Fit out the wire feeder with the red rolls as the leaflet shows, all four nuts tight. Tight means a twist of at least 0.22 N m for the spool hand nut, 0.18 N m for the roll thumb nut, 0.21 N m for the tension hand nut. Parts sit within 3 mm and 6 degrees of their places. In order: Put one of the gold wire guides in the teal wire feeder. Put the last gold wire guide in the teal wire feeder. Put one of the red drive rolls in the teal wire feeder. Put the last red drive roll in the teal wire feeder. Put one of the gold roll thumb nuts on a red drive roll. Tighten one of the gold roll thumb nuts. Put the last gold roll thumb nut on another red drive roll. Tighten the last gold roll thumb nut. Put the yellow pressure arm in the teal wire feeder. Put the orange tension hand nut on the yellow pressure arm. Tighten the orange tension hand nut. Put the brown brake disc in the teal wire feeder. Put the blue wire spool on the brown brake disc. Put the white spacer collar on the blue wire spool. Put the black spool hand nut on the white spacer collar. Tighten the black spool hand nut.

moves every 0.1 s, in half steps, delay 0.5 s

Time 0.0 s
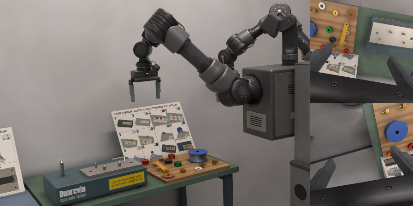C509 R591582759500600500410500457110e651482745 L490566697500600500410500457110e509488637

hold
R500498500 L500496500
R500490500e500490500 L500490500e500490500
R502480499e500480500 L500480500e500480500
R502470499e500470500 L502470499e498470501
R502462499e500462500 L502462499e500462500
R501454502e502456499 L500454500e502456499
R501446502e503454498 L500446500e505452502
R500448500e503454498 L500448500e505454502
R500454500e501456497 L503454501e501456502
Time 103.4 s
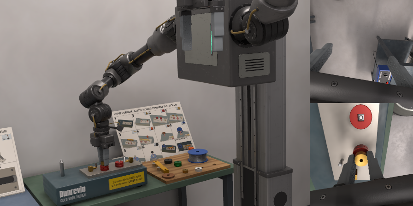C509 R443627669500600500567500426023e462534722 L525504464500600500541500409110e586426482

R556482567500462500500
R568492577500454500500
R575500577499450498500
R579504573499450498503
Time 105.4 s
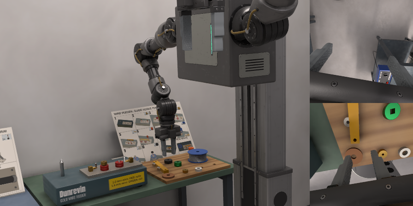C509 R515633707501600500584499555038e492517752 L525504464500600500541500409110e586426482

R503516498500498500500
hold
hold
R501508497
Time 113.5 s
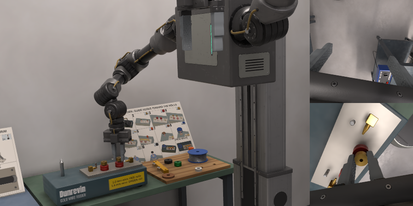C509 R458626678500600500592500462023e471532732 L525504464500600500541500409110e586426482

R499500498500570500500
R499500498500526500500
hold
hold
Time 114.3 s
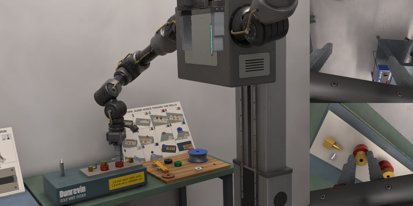C509 R458626678500600500481500402023e472534733 L525504464500600500541500409110e586426482

R500500500500492500500
R500500500500452500500
R500500500500410500500
R500500500500388500500
R500500500500384500500
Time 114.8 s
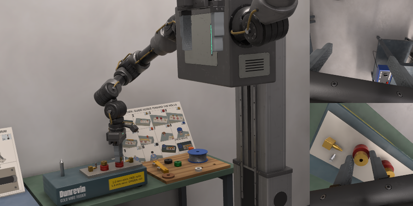C509 R458626678500600500480500402032e472534733 L525504464500600500541500409110e586426482

R500500500500384500500
R500500500500384500500
R501500502500382500500
R501500502500382500500
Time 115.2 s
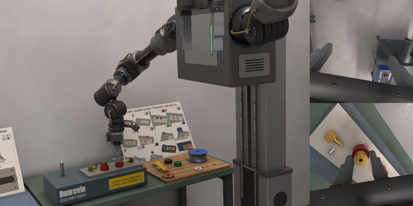C509 R458626678500600500513500401032e472534732 L525504464500600500541500409110e586426482

R500500500500384500500
R500500500500382500500e492490498
R500498500500382500500
R500498500500382500500
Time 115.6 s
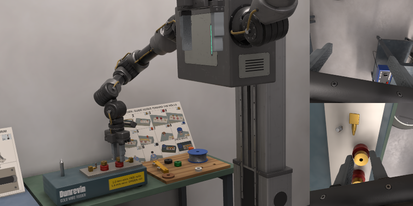C509 R458626677500600500588500452032e471533732 L525504464500600500541500409110e586426482

R500500500500382500500
R500500500500382500500
R501500502500382500500
R500500500500384500500
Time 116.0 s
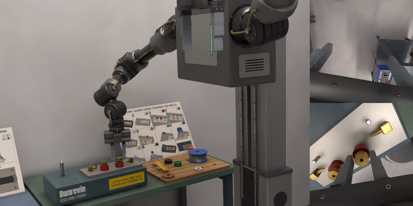C509 R458626678500600500594500534032e469531732 L525504464500600500541500409110e586426482

R500500500498384501500
R502500499498384501500
R500500500500384500500
R500500500500382500500e489488497
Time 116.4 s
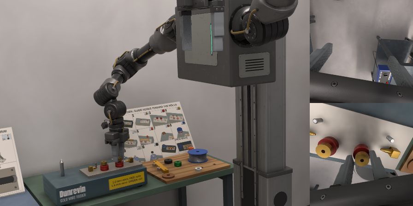C509 R458626678500600500546500589032e469531732 L525504464500600500541500409110e586426482

R500500500500384500500
R500500500500384500500
R500500500500384500500
R500498500500382500500
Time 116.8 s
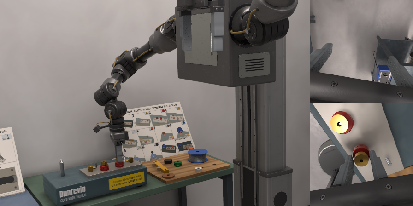C509 R458626678500600500455500589032e468529732 L525504464500600500541500409110e586426482

R500500500500382500500
R500500500500392500468
R500500500500430500500
hold
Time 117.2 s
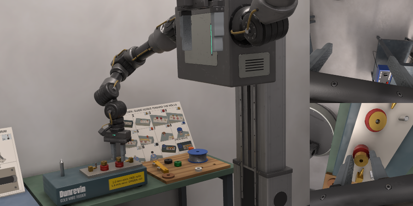C509 R458627678500600500407500536032e467528731 L525504464500600500541500409110e586426482

hold
R499500498500508500500
R499500498500546500500
R500500500500588500500
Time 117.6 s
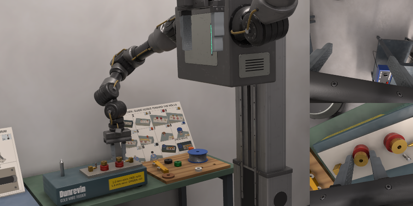C509 R458626678500600500414500449032e466527731 L525504464500600500541500409110e586426482

R500500500500612500500
R500500500500616500500
R500500500500612500500
R500500500500612500500
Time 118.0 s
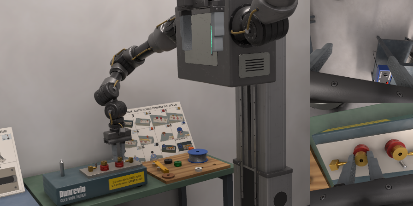C509 R458626678500600500416500446023e466527731 L525504464500600500541500409110e586426482

R500500500500616500500
R499500498500616500500e500502500
R499500498500616500500
R499500498500614500500
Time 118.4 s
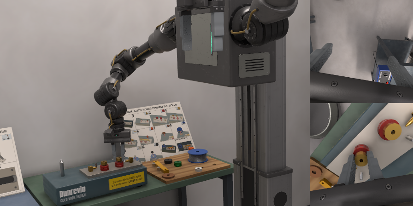C509 R458626678500600500401500515023e467528731 L525504464500600500541500409110e586426482

R500500500500614500500
R500500500500614500500
R500500500500616500500
R499500498500616500500
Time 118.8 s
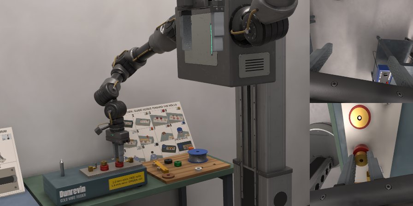C509 R458627678500600500443500582023e468529732 L525504464500600500541500409110e586426482

R499500498500616500500
R499500498500614500500
R499500498500614500500
R499500498500614500500e500500500
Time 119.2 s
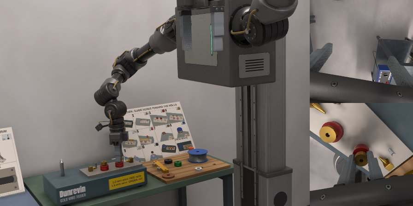C509 R458627678500600500522500598023e469530732 L525504464500600500541500409110e586426482

R499500498500614500500
R499500498500614500500
R499500498500614500500
R499500498500616500500
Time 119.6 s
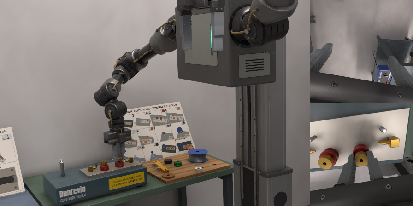C509 R458627678500600500587500549023e470532732 L525504464500600500541500409110e586426482

R499500498500614500500
R499500498500614500500
R499500498500614500500
R499500498500608500500
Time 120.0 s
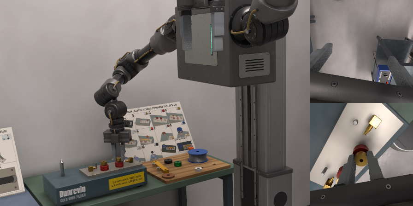C509 R458627678500600500592500460023e471533732 L525504464500600500541500409110e586426482

R499500498500568500500
R499500498500526500500
hold
hold
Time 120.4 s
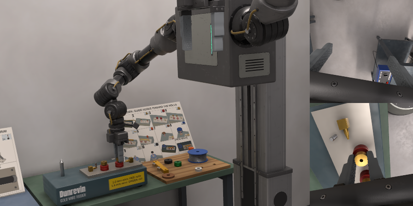C509 R458627678500600500542500409023e472534732 L525504464500600500541500409110e586426482

R499500498500500500510
R499500498500498500509
hold
R500500500
